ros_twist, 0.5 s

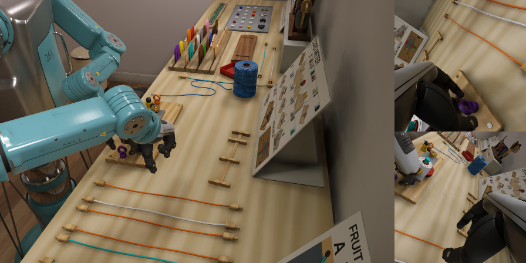R 390 -340 152, 0 0 -100, 62 79 0, 25, tips 15 19 124, 15 75 125, 7 43 74. L 290 -147 47, -8 24 -97, -90 40 18, 24, tips 15 -20 124, 15 -74 126, 6 -43 73. Base. Camera 376 -909 643, 14 79 -59, 98 -18 -1

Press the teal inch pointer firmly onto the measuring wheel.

right_twist: {linear: {x: 0.000, y: 0.000, z: 0.000}, angular: {x: 0.00, y: 0.00, z: 0.00}}
right_gripper: {position: 0.025}
right_thumb: {thumb_x: 0.000, thumb_y: 0.000, thumb_z: 0.000}
right_index: {index_x: 0.000, index_y: 0.000, index_z: 0.000}
right_middle: {middle_x: 0.000, middle_y: 0.000, middle_z: 0.000}
left_twist: {linear: {x: 0.000, y: 0.000, z: 0.018}, angular: {x: 0.00, y: 0.00, z: 0.00}}
left_gripper: {position: 0.024}
left_thumb: {thumb_x: 0.000, thumb_y: 0.000, thumb_z: 0.000}
left_index: {index_x: 0.000, index_y: 0.000, index_z: 0.000}
left_middle: {middle_x: 0.000, middle_y: 0.000, middle_z: 0.000}
cmd_vel: {linear: {x: 0.000, y: 0.000}, angular: {z: 0.000}}
